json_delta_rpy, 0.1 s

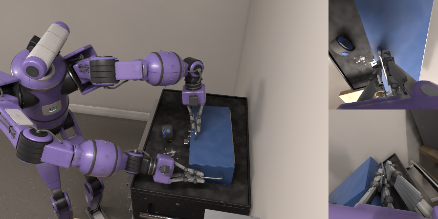R 722 326 1041, 58 77 -26, 34 -52 -78, 3. L 543 457 1101, 24 -4 -97, 64 76 13, 8. Camera 1258 -191 1955, -64 44 -63, 56 83 0

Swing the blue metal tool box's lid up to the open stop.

{"right": {"grip": 0.00}, "left": {"position": {"x": 0.9, "y": 0.5, "z": 3.4}, "grip": 0.05}}
